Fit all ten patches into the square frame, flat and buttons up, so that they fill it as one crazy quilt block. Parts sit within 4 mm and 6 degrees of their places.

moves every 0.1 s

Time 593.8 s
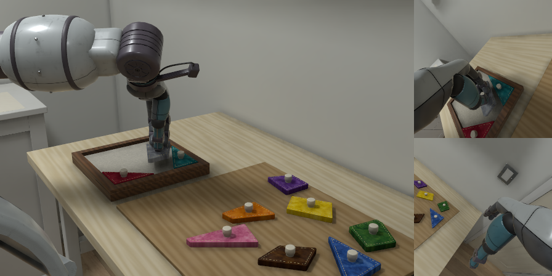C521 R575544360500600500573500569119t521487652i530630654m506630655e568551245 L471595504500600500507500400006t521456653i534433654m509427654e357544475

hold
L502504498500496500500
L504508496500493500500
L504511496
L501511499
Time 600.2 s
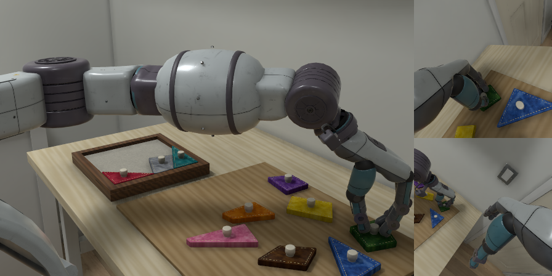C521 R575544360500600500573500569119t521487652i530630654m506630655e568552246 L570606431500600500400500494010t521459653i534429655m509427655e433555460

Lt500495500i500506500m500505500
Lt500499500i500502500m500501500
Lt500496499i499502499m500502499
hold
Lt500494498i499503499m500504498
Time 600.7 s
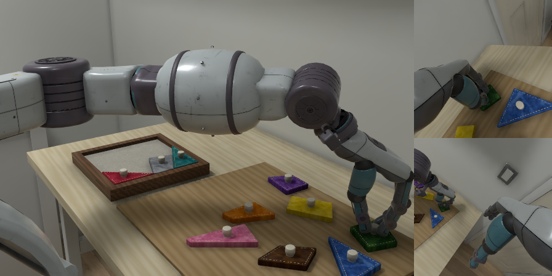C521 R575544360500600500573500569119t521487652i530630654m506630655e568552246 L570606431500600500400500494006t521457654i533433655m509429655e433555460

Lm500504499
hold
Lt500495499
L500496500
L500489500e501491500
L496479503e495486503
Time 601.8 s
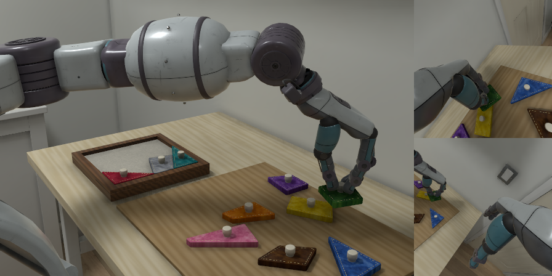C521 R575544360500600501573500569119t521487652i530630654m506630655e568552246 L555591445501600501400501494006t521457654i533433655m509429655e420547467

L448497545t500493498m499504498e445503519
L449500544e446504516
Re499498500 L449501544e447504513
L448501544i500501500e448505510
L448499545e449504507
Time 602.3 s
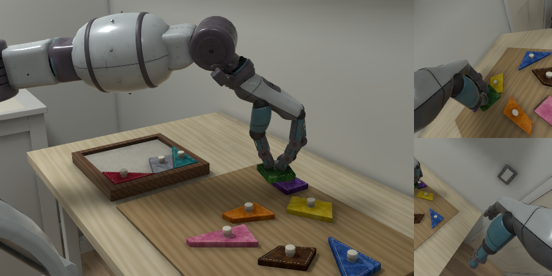C521 R575544359500600501573500569119t521487652i530630654m506630655e568552246 L529590468501600500400501494005t522456653i534434655m509429655e392549475

L448499544e451504505
L449498544e452502503
L449501544e453503501
L449501546e455504499
L449502547500499501500t499495499e459504498
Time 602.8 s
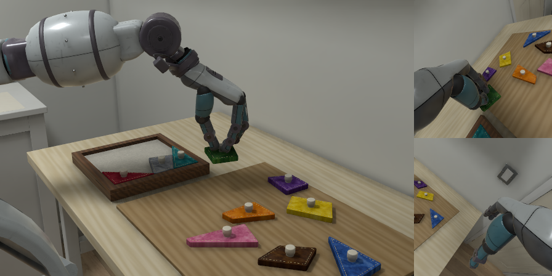C521 R575544360500600501573500569119t521487652i530630654m506630655e568552246 L506590488501600500400501494004t522456653i534434655m509429655e368551476

L448503547t499496499e459504496
L447502547e462504495
L448501545e465504494
L449501542t499495499e469502494
L456501538e474502494
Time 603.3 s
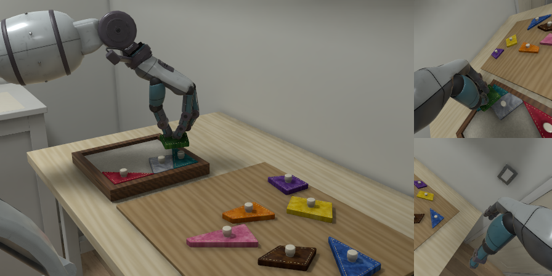C521 R575544360500600501573500569119t521487652i530630654m506630655e568552246 L477591513501600500400501494005t521457654i534434655m509429655e349553474

L464502532e482501496
L474507523e488504497
L484511514e492503498
L492512507
L498508503
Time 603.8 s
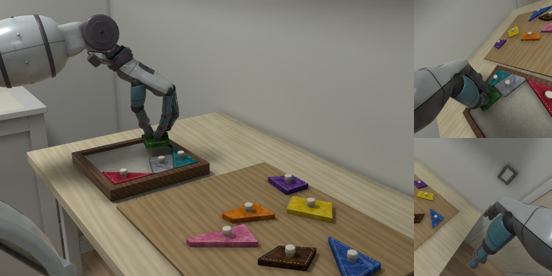C521 R575544360500600501573500569119t521487652i530630654m506630655e568552246 L467595522500600500400500494005t521456654i534434655m509429655e342555472

L500503501
hold
hold
hold
L501505498500503500500
L502511497500506500500
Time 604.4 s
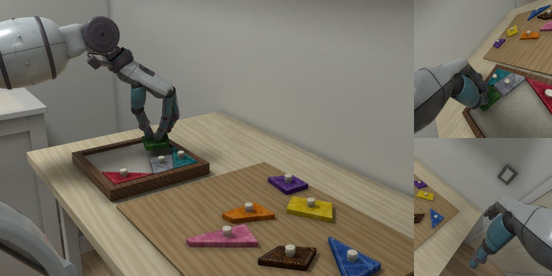C521 R575544360500600501573500569119t521487652i530630654m506630655e568552246 L467596522500600500400500495005t521456654i534434655m509429655e342555473

L502514497
L501512499
L501509500
L502506500500501500500
L504503499
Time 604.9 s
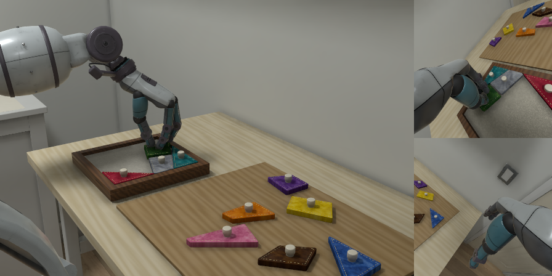C521 R575544360500600500573500569119t521487652i530630654m506630655e568552246 L468602521500600500400500500005t521456654i534434655m509429655e343558473

L505502498
L504502498
L502503499
hold
L501502500
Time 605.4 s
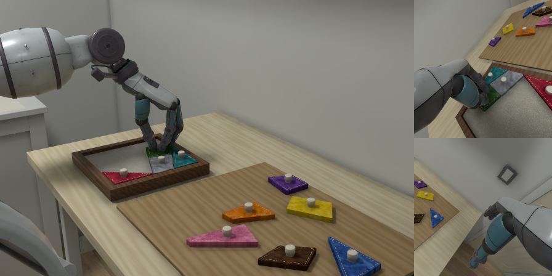C521 R575544360500600501573500569119t521487652i530630654m506630655e568552246 L470603521500600500400500500005t521457654i534434655m509430655e344558473

hold
Lt499494498
hold
Lt499497499m500502499
L501500499t500500501m500500501
Lt500501500i500499500m500499500
hold
Lt500500499i500498500m500498499
Lt500501500i500498500
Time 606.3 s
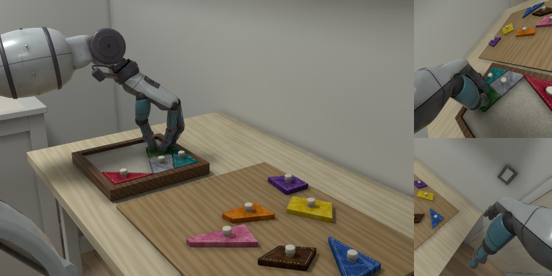C521 R575544360500600500573500569119t521487652i530630654m506630655e568552246 L470603520500600500400500500008t521459654i534433654m508429655e344558473

L500496500t500504500i500494500m500494500
L500490500t501507499i500488500m500492500
L502482495t501509499i500486500m500490500
L505476486500499500500t500508499i500487500m500491500e498488500
L511478472500498500500t500504500e497487500
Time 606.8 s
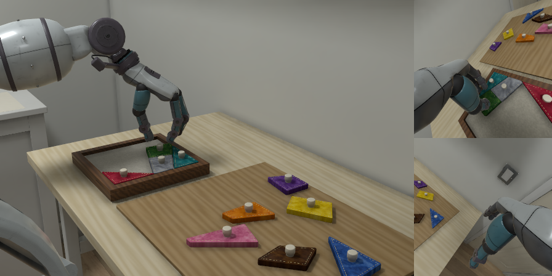C521 R575544360500600500573500569119t521487652i530630654m506630655e568552246 L471595517500600500400500499032t521469653i534417654m509416654e344556473

L516487458500497500500e495491499
L521496448500496500500e499495500
L523499443500496500500e500497500
L525499441499496500500e507497502
L525498439499496500500e511497503
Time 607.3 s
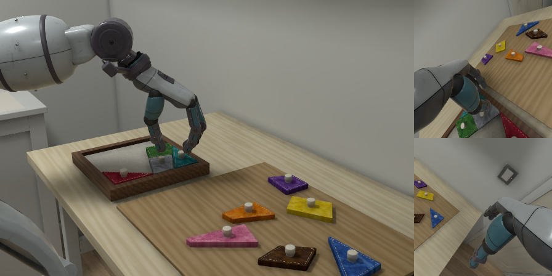C521 R575544360500600500573500569119t521487652i530630654m506630655e568552246 L481593493500600501400500493034t521470653i534415654m509415654e344553473

L525499439500496500500e513496503
L524500439500496499500e518497504
L525501439499496499500e522497504
L527502440499496500500e529498506
L529499441500496500500e537496505
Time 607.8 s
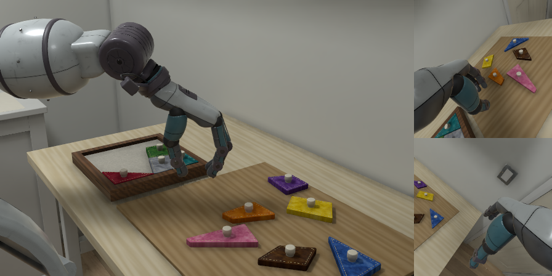C521 R575543360500600501573499569119t521487652i530630654m506630655e568552246 L494593462500600500401500485034t522469653i534415654m509415654e355550475

L526502441500496500500e537498505
L523500445500496499500
L519505450500496500500
L516508459500497500500
L512513471
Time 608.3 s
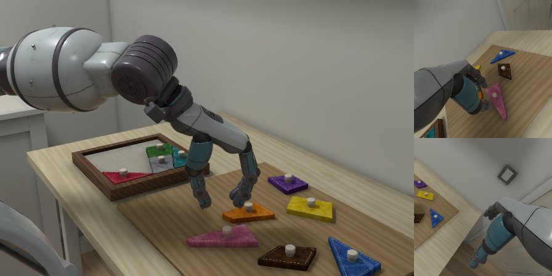C521 R575544359500600500573500569119t521487652i530630654m506630655e568552246 L505595434500600501403500478034t522469653i534415654m509415654e373551477

L508514483e513504500
L504510493
L501504497
L500502499
L500501500500499500500
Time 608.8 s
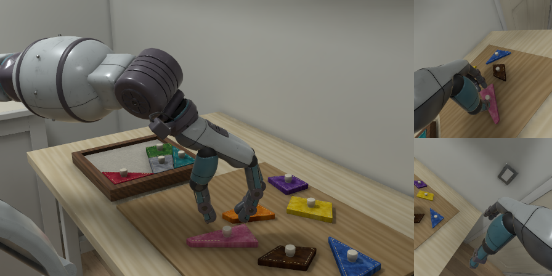C521 R575544360500600500573500569119t521487652i530630654m506630655e568552246 L507599431500600500402500478034t522469653i534415654m509415654e377552476

L500500501
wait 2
L500500500
L501502500t500496500i500503500m501503500
L501506499t500494500i500504500m501505500
L501510499i500504500
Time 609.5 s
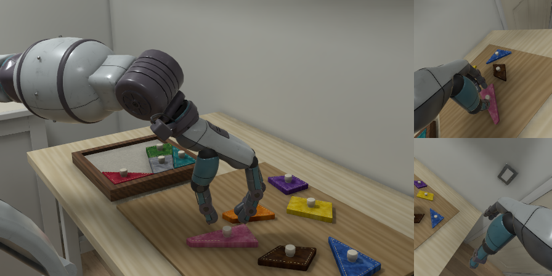C521 R575544360500600500573500569119t521487652i530630654m506630655e568552246 L507599431500600500403500477031t522468653i534416654m509416654e378553476

L501514499t500495500i500504500m500505500
L500514500t500496500i500504500m500505500
L500512500t500496500i500504500m500505500
L500507500t500496500i500504500m500505500
Lt500496500i500504500m500505500
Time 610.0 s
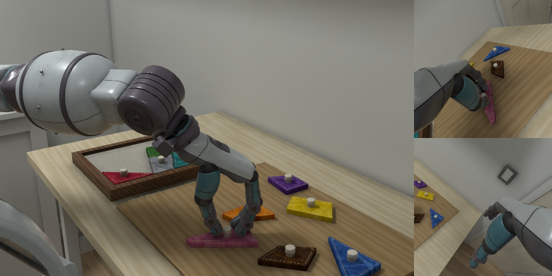C521 R575544360500600500573500569119t521487652i530630654m506630655e568552246 L507605430500600500403500477017t522461653i534423654m509424654e378556476

L500501499t499496500i500504500m500505500
Lt499496500i500504500m500505500
Lt500501500i500505500m500501500
Li500505500
Li500505500
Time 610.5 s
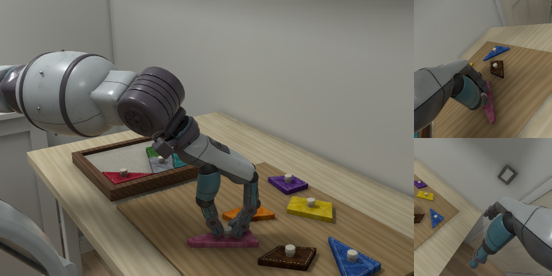C521 R575544360500600500573500569119t521487652i530630654m506630655e568552246 L507606430500600500403500477010t522459654i534430655m510428655e378556476

Li500505500
Lt500498500i500501500m500501500
Lt500495499i499500499m499503499
hold
L500499500t500495499i499501500m500503499
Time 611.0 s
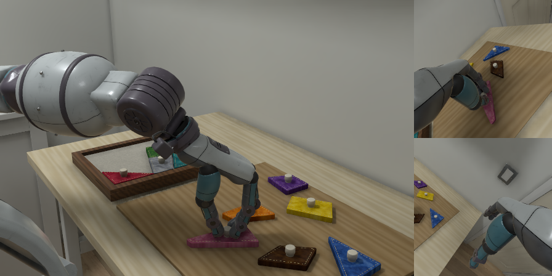C521 R575544360500600500573500569119t521487652i530630654m506630655e568552246 L507606430500600500403500477007t522458653i533432654m509429655e378556476

L500493500m500503499
L499485501i500502500
L496476505500501500500e494485501
L491471512e486482501
L481471524500502500500e472484500
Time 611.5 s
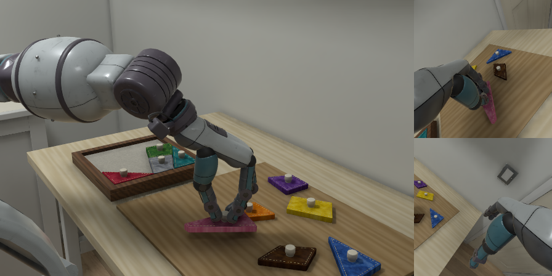C521 R575544360500600501573500569119t521487652i530630654m506630655e568552246 L505598432500600501402500478006t522457653i533433655m509429655e375552477

L471476535499502500500e457490499
L465484545499503500500e448496497
L463491550499503500500e448498494
L461496551500503500500t499495498m500504498e447501492
L460500551500503500500e450504490
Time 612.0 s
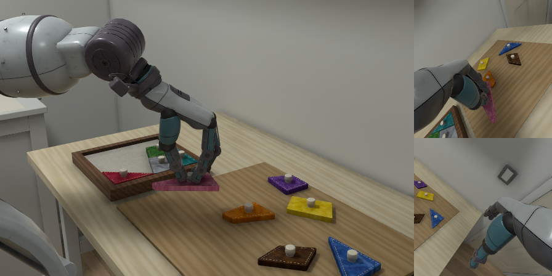C521 R575544360500600501573500569119t521487652i530630654m506630655e568552246 L489590454501600500402501483006t522457653i533433655m509429655e351549475

L459502551500504501500e455505489
L460502552500504501500e459502488
L460503552500503501500e463502488
L461501551500503500500e468502488
L464501548500503500500e472502489
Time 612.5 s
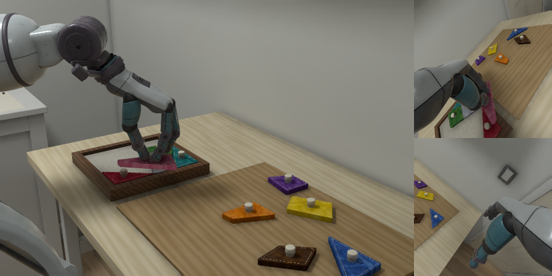C521 R575544360500600501573500569119t521487652i530630654m506630655e568552246 L468591480500600500401500489006t522457653i533433654m509429655e330551469

L467501543500503500500e479501491
L472505536e484502493
L478508529500501501500
L486511518
L492512509
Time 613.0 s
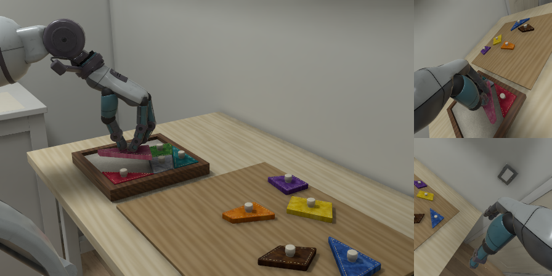C521 R575544360500600501573500569119t521487652i530630654m506630655e568552246 L456594497500600500400500492006t522457653i533433654m509429655e322552465

L497508503t499496499m500503499
Lt499497499
hold
hold
L501504498500501500500
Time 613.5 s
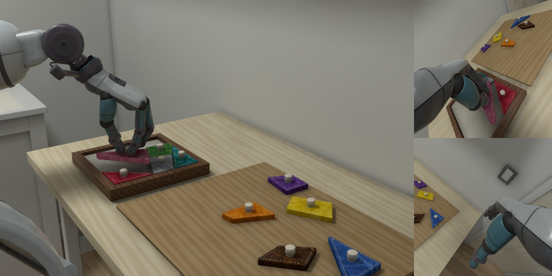C521 R575544360500600501573500569119t521487652i530630654m506630655e568552246 L455596498500600500400500492006t521458653i533433654m510429655e322553465

L501508497
L501510497500501500500
L500510499
L500509500
L500508500
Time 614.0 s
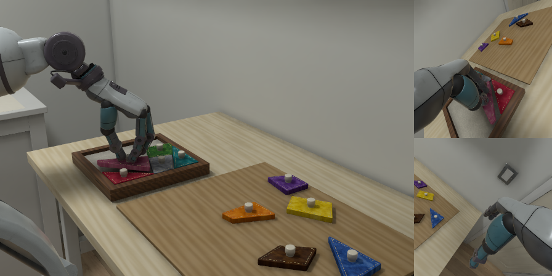C521 R575544360500600500573500569119t521487652i530630654m506630655e568552246 L455600497500600500400500493006t521458653i533433654m510429655e321554465

L501507499
L501506497
L502504495500499500500
L503502494
L503502494
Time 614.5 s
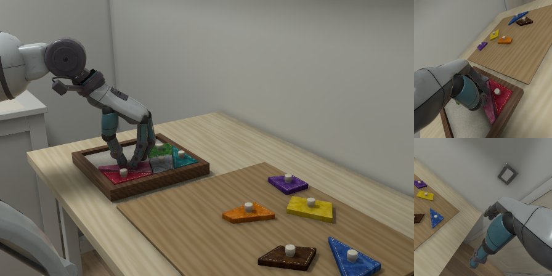C521 R575544360500600500573500569119t521487652i530630654m506630655e568552246 L456603496500600500400500493006t521458653i533433654m510429655e322555465

L502503496
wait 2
Lt500496499
Lt500495499
hold
L500502499t500497500m500501500
Lt500501500m500501500
Li500499500m500499500
hold
Lt500501500i500498500m500498500
Lt500502500i500498500
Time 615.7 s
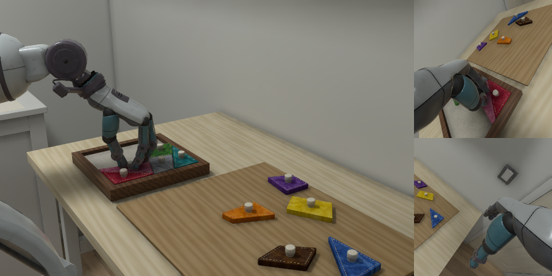C521 R575544359500600500573500569119t521487652i530630654m506630655e568552246 L456603494500600500400500493009t521459653i533432654m509428655e322556465

L500497500t500506500i500494500m500494500
L500490499t501511500i500488500m500489499
L505481496500501500500t501513500i500486500m500486499e503492502
L512475489500504500500t500507500i500488500m500492500e510490505
L524476480500508500500t500502500e522492510
